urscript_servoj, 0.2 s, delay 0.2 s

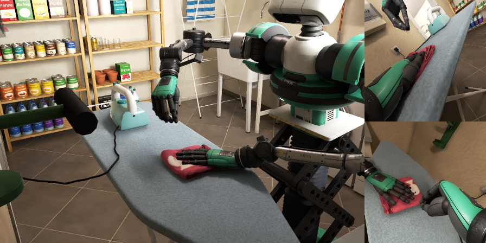R joints 102 61 -92 111 96 -48 12, 505 -113 994, -7 20 -98, 77 64 8, 0, tips 14 43 123, 22 52 126, 4 50 125, -12 51 122, -28 53 109. L joints 51 52 -76 117 19 -22 40, 461 3 828, 30 -36 -88, -57 68 -47, 31, tips 55 -104 74, 27 -145 95, 4 -155 100, -18 -147 95, -40 -124 84. Torso joints 236. Base. Camera 963 750 1388, -45 -80 -38, -87 50 -2
servoj([1.7768, 1.0667, -1.5992, 1.9372, 1.6737, -0.8447, 0.2167]) # right
rq_move(255) # right
set_thumb([0.014, 0.043, 0.123]) # right
set_index([0.022, 0.052, 0.126]) # right
set_middle([0.004, 0.050, 0.125]) # right
set_ring([-0.012, 0.051, 0.122]) # right
set_little([-0.028, 0.053, 0.109]) # right
servoj([0.8979, 0.9074, -1.3241, 2.0448, 0.3343, -0.3760, 0.6997]) # left
rq_move(173) # left
set_thumb([0.055, -0.104, 0.074]) # left
set_index([0.027, -0.145, 0.095]) # left
set_middle([0.004, -0.155, 0.100]) # left
set_ring([-0.018, -0.147, 0.095]) # left
set_little([-0.040, -0.124, 0.084]) # left
set_torso([0.236])
set_base([0.000, 0.000, 0.0000])

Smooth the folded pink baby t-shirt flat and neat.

servoj([1.7772, 1.0658, -1.5987, 1.9359, 1.6746, -0.8456, 0.2161]) # right
set_thumb([0.014, 0.045, 0.123]) # right
set_index([0.022, 0.050, 0.125]) # right
set_middle([0.004, 0.049, 0.124]) # right
servoj([0.9160, 0.9080, -1.3362, 2.0461, 0.3570, -0.3868, 0.6917]) # left
rq_move(180) # left
set_index([0.026, -0.143, 0.097]) # left
set_middle([0.004, -0.152, 0.103]) # left
set_ring([-0.018, -0.144, 0.099]) # left
set_little([-0.039, -0.123, 0.086]) # left
set_base([0.000, 0.000, -0.0001])
